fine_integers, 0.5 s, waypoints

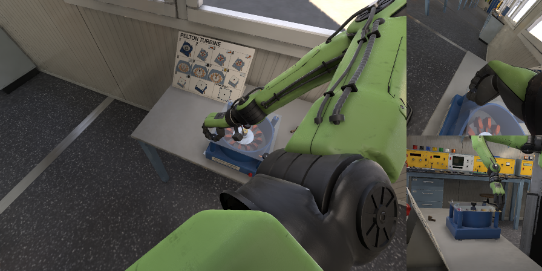R 369 -290 176, -2 2 -100, 92 39 -1, 11, tips 21 35 123, 24 57 124, 7 66 126, -10 43 55. Base. Head -37 57. Camera 105 -40 748, 43 -33 -84, -61 -80 0
36894,-28998,17615,-17187,-25969,-123,1134,2056,3493,12329,2370,5700,12406,657,6554,12648,-989,4332,5548,0,0,0,-6507,10005

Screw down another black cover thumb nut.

37142,-29588,17641,-19088,-24114,133,0,1863,5844,11321,2114,4713,12037,490,4498,11854,-989,4340,5550,0,0,0,-6503,10004
